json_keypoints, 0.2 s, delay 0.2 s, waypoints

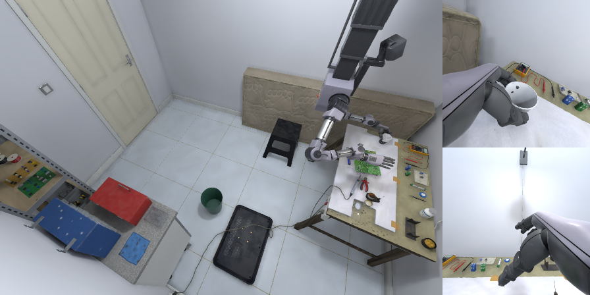R 458 -281 195, 67 47 -58, 74 -35 58, 96, tips 15 -12 123, 26 105 124, 5 106 125, -16 106 122, -40 102 103. L 585 174 -4, 48 -66 -57, -81 -59 0, 56, tips 15 -12 124, 24 -83 126, 5 -82 125, -14 -78 122, -35 -78 110. Base. Camera -179 -1428 1419, -31 52 -80, 90 43 -7
{"right": {"points": [377.8, -337.4, 263.9, 415.4, -261.1, 161.3, 501.1, -301.5, 228.3], "thumb": [15.0, -12.0, 123.1], "index": [25.9, 105.4, 124.4], "middle": [5.0, 106.2, 125.3], "ring": [-16.1, 106.2, 121.7], "little": [-39.7, 102.0, 103.2]}, "left": {"points": [526.9, 253.1, 64.0, 554.6, 151.3, -4.5, 615.6, 195.7, -4.3], "thumb": [15.2, -11.9, 124.2], "index": [23.7, -82.9, 125.6], "middle": [5.0, -81.9, 125.0], "ring": [-13.5, -77.7, 121.7], "little": [-34.6, -78.0, 109.5]}, "base": [0.0, 0.0, 0.000]}

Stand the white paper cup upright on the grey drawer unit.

{"right": {"points": [376.9, -336.7, 263.5, 415.7, -260.6, 161.2, 500.7, -302.0, 228.4], "thumb": [15.0, -11.9, 123.1]}, "left": {"points": [525.6, 255.4, 110.7, 560.0, 158.8, 41.7, 607.8, 194.2, 41.5], "thumb": [15.3, -16.5, 124.2], "index": [23.7, -77.7, 125.7], "middle": [5.0, -79.8, 124.4], "ring": [-13.5, -75.7, 121.7], "little": [-34.5, -76.8, 109.5]}}
